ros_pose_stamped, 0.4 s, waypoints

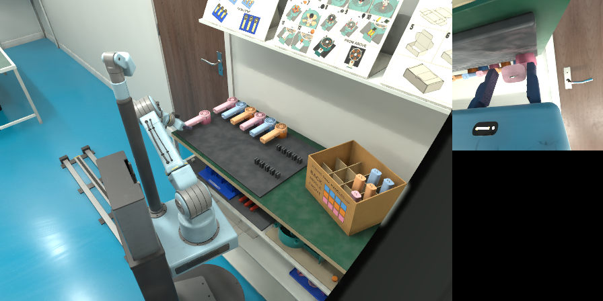R 254 623 49, 77 17 -62, -21 98 0, 52. Base. Camera -178 -881 1085, 32 71 -63, 89 -46 -7
pose: {position: {x: 0.2540, y: 0.6228, z: 0.0491}, orientation: {x: -0.096, y: 0.895, z: 0.047, w: 0.433}}
gripper: {position: 0.0520}
base: {forward: 0.0000, left: 0.0000, turn_left: 0.000}

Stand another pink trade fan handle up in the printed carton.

pose: {position: {x: 0.2540, y: 0.6226, z: 0.0491}, orientation: {x: -0.096, y: 0.895, z: 0.047, w: 0.434}}
gripper: {position: 0.0000}
